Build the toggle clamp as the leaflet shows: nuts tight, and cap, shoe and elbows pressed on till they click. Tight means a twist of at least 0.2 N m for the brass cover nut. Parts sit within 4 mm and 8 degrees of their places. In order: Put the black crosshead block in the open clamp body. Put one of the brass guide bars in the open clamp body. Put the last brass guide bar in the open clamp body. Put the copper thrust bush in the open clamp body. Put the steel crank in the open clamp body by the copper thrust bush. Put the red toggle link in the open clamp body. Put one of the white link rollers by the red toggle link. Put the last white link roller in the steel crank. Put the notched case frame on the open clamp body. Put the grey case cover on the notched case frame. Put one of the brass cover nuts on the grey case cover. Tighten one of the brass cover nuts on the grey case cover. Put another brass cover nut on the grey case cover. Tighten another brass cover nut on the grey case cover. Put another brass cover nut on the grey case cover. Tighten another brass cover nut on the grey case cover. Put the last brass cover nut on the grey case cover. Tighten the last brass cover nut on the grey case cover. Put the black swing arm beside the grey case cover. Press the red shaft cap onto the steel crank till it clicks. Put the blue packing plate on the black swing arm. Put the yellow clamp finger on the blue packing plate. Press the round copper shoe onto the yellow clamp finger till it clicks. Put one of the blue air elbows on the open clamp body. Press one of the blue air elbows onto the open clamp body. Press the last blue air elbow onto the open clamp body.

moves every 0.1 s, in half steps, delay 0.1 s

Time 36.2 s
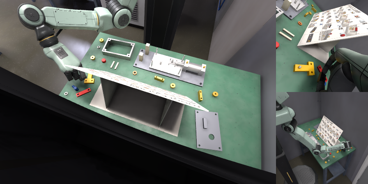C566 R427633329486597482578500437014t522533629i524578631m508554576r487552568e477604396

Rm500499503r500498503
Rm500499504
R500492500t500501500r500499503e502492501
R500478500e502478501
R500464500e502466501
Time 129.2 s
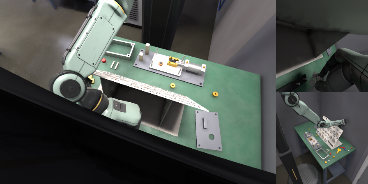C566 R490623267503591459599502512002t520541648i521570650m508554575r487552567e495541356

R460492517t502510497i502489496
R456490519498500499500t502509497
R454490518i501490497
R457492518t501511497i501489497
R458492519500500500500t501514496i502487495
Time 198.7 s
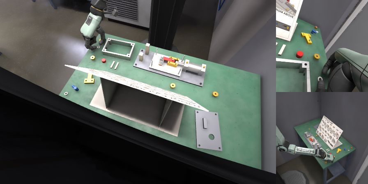C566 R443644384504600491426497432010t522536629i524577631m508552590r487548580e528565459

hold
hold
R500504500
R501508498
R501508498
R498508499
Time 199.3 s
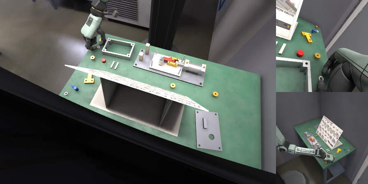C566 R444645384504600491426497432010t522536629i524577631m508552590r487548580e528565459

R500508500
R500506500
hold
R500502500
hold
hold
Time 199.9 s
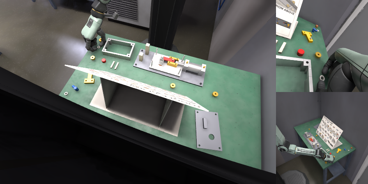C566 R443647384504600491426497432010t522536629i524577631m508552590r487548580e527565459

hold
Rt500504500i500496500
Rt500505500i500495500
Ri501495500
Ri501495500
Rt500497499i500499499
Rt500499498i500498498m500500498r500500498
Rt500502498i500497498m500499496r500500496
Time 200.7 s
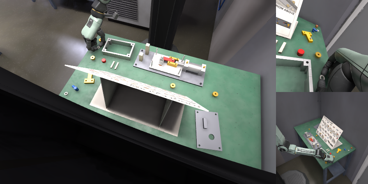C566 R443647384504600491426497432004t522539629i524571631m508552590r487548580e527565459

hold
Rt500504499i500497499m500500496r500500496
Rm500500496r500500497
Ri501497499m500500496r500500497
Rt501504499m500500496r500501497
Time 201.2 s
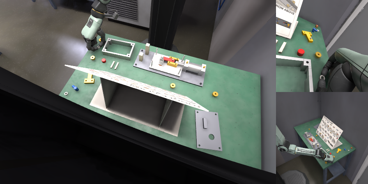C566 R443647384504600491426497432003t522539628i524570630m508552584r487549574e527565459

Rm500500496r500501497
R500498500i500496499m500500496r500501497
R500494500m500501497r500501497
R502490501
R502484501
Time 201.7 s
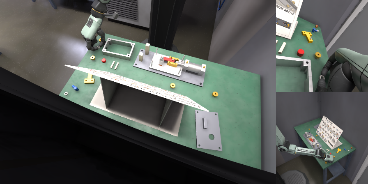C566 R443646384504600491426497432002t523540628i524570630m508552578r487550569e527565459

R500480500t500504499i501496498m500501499r500501499
R498476499
R500474500
R500474500
R500480500
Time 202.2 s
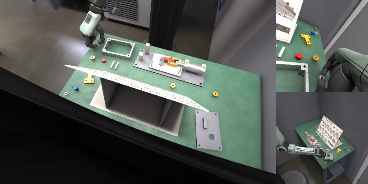C566 R443641384504600491426497432003t523540628i525570631m508554576r487551568e529565460

hold
Rt500502499i500497499m500500501r500500501
Ri500498499m500499503r500499503
Rm500499504r500499504
R503494500500498500500i500498500m500500504r500499503
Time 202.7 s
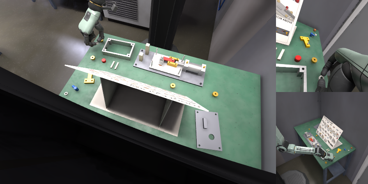C566 R443638384504600491426497432001t523541628i525568630m508553577r487551569e529565460

R507486498500496500500t499501500i500498500m500500502
R514476495500490500500t499502501i500498501m500500510r500498508
R523464492500484500500t499504501i500496501
R537458487500478500500t500504501
R552460481501476498500t500504501
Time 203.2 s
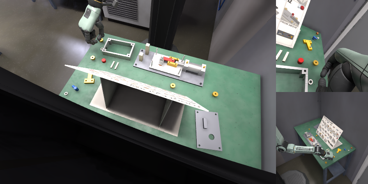C566 R447633383504600492432497427000t522544628i525565631m508552588r487548578e531566461

R567470477501474498500t500504500
R581478475501472498500t500501500
R589482471501472498500t501502498i501496498m500500499r500500499
R594484471500472497500t501504498i501494497m500499496r500500497
R597482470500470497500t501504498i501495497r500500496
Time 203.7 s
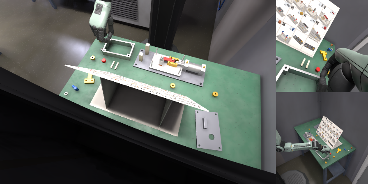C566 R466624377506600494452498412000t522547629i525563631m508553590r487548579e537567465

R594484471502470497500m500500496r500500496
R590486470502472497500m500500496r500500497
R592488471500472497500m500500496r500500497
R592490471500468497500m500500496r500501497
R592494471500466497500m500500496r500501497
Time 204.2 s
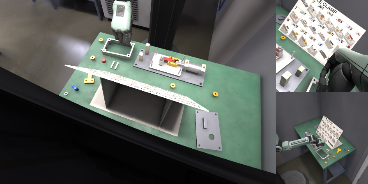C566 R489620370507600497475499403000t522547628i525562631m508552584r487548574e542567468

R589500471500466497500m500500496r500501497
R586504472497464498500m500500496r500501497
R584506471497464498500m500501497
R583508472497464498500r500501498
R582510471498464499500m500502499r500502499
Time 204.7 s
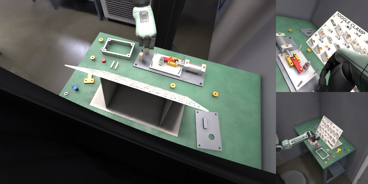C566 R514620363508600499508499400000t522547628i525562631m508552577r487550569e542567467

R580510473500464497500
R574512475498466496500
R562518477497468498500
R549524481498472499500
R535526486500478497500
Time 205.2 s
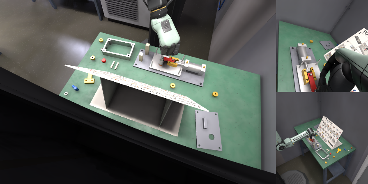C566 R537623355508600501543497410000t522547628i525562631m509554576r487552568e540566461

R522528491500484497500
R515528494500488500500
R510526497500492500500
R504520498
R500514500
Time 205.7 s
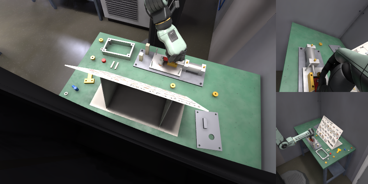C566 R543630353508600503556498417000t522547628i525562631m509554576r487552568e539566455

R498510499
R498506499
hold
hold
hold
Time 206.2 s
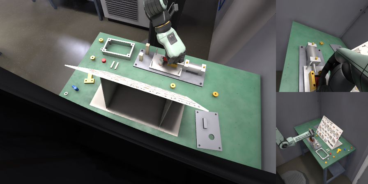C566 R543633352509600502557497418000t522547628i525562631m509554576r487552568e539566454

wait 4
R499496502
R499490502
R498482503
R495474504500504500500
R485468506502510501500t500500499i500501499m500500502r500499502
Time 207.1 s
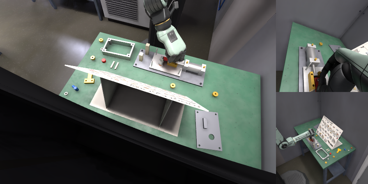C566 R543631353509600502557497418000t522547628i525562631m509554576r487552568e539566455

R474464511500514503500t500492501i499510500m500498508r500499506
R458466516501520506500t500487501i498515500m500496510r500496509
R439472522501526506500i498514501m499499509r500497508
R424478525501530506500i499507500m499501507r500499506
R414486528501532506500
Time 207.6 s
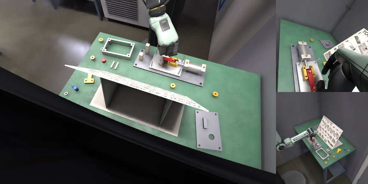C566 R531622357506600501539499408010t522535629i523577631m508552587r487548577e540566461

R407492528501532506500
R404494528499532504500
R404494528499530504500
R406496529501528506500t500500499
R406502529501526506500
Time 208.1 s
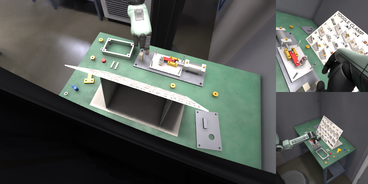C566 R508619364503600499513499401012t522534629i523578631m508553590r487549580e541567467

R405508527499522504500
R405514524500516503500
R405520524500512503500
R405522524499512502500
R408524523499512502500
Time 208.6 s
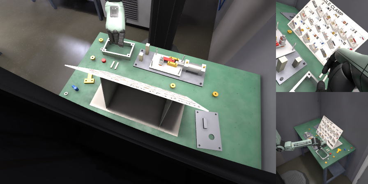C566 R479623372501600498493498400012t522535628i523578631m508553590r487549580e537566464

R409522525499512502500
R412522524499512502500
R422524521500510503500
R434526518500508503500
R453526513
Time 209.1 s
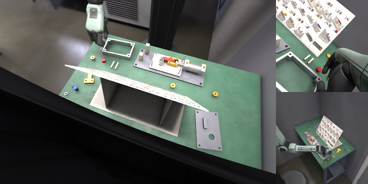C566 R457628378501600497483497401012t522535628i523578631m508553590r487549580e527565458

R471528508
R484528505500502503500
R488524503
R490518503
R494512501500500500500
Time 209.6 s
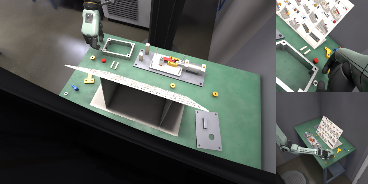C566 R448636381500600497481497402012t522535628i523578631m508553590r487549580e521564456

hold
R500500500
hold
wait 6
R502504501
R502510501
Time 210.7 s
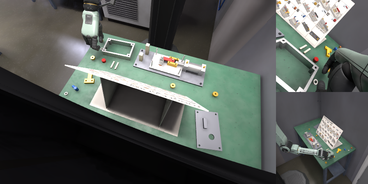C566 R448638381500600497481497402012t522535628i523578631m508553590r487549580e520563456

R503514500
R501516498
R500518500
R500520500
R500518500
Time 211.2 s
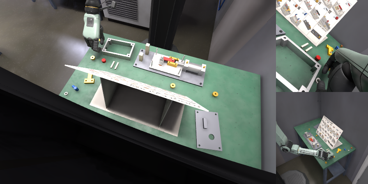C566 R448642381500600497481497402012t522535628i523578631m508553590r487549580e520563455

R500516500
R500514500
R500512500
R500508500
R503506500
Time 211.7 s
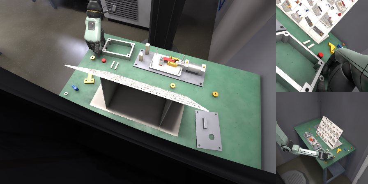C566 R448646381500600497481497402012t522535628i523578631m508553590r487549580e519563455

R503504500
R500504500
R500502500
Ri500501500
hold
Rt500499501i500501501
hold
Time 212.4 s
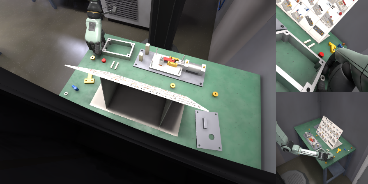C566 R448647381500600497481497402012t522535628i523578630m508553590r487549580e518563454

hold
R500504500
hold
R499506502i499501501
hold
hold
R499504502t500499501
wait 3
Rt499503500i500497500
Rt500504500i501495500
R500504500t500504500
Ri500495500
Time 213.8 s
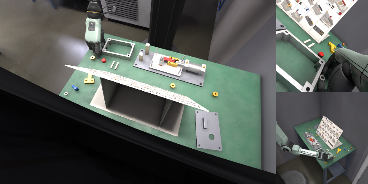C566 R448647381500600497481497402008t522537628i524575630m508553590r487549580e518563454

Ri500496500
Rt499501500i500496500
Rt500499500i500500501
R500502500i500499499m500500499r500500499
R500498500t500501499i500499499m500499496r500500496
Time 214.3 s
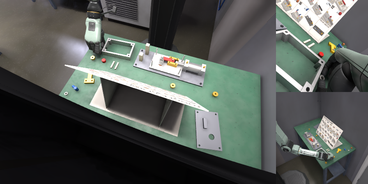C566 R448647381500600497481497402005t522539628i524571630m508553590r487549580e518563454

R500496500t500503499i500497499
R500492500m500500496r500500496
R500492500m500500496r500500497
Rm500500496r500500497
Rm500500496r500501497
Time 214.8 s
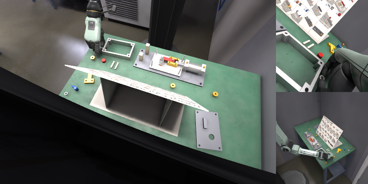C566 R448646381500600497481497402004t522539628i524570630m508552584r487549574e519563455

Rm500501497
hold
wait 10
R500498500
R500494500
R500490500
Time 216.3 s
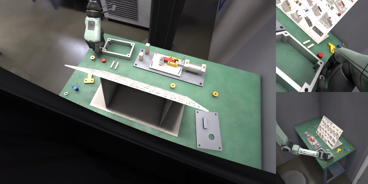C566 R448646381500600497481497402004t522539628i524570630m508553580r487550571e519563455

R500486500
R500482500
R500480503
R499476502
R501474498
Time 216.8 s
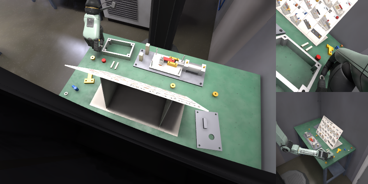C566 R448642381500600497481497402004t522539628i524570630m508553580r487550571e520563456

R507472498
R515470496500498500500
R526470495500496500500
R537470490500494500500
R549472484500492500500
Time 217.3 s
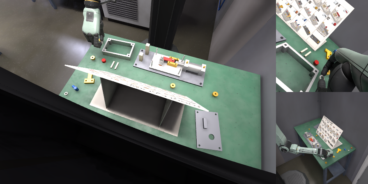C566 R450634380499600497482497402004t522539628i524570630m508553580r487550571e524564457

R559476481501492498500
R566478482500492497500t501503499
R574478481498490499500
R578482479500488500500
R580484477501488498500
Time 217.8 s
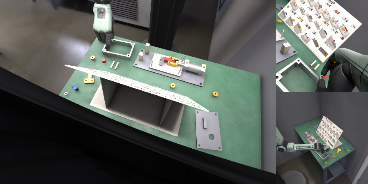C566 R468626375500600497490497401004t523539628i524570630m508553580r487550571e533566461

R578484479500488497500
R578484479498488499500
R578486479498488499500
R580490480500488497500
R581494478500484497500
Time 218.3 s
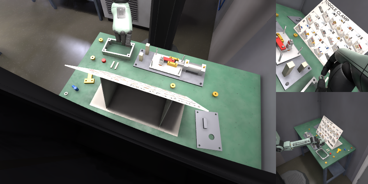C566 R488622370500600497501497400004t523539628i524570630m508553580r487550571e540567466

R582500477498480499500
R582504474498476499500
R583504472498474499500
R582506474498476499500
R579506474500476497500
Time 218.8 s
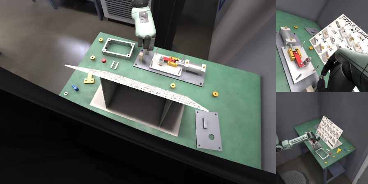C566 R511621363500600497519497402003t523540628i524570630m508553580r487550571e542567468

R576506475500476497500
R574508475498476499500
R563514479498480499500
R553518482500484497500
R542520484500486497500
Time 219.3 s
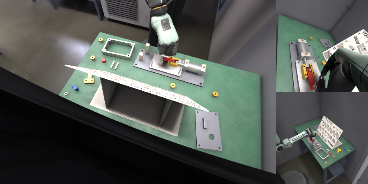C566 R532624357501600497541497409003t523540628i524570630m508553580r487550571e541567464

R532522487500490500500
R524524491500492500500
R518524493498494499500
R508520496
R503518500
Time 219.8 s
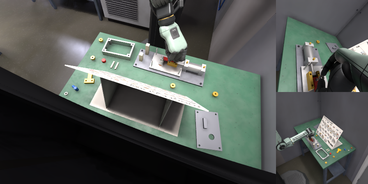C566 R542630353501600498550498414003t523540628i524570630m508553580r487550571e541566461

R500512500
R500508500
hold
hold
hold
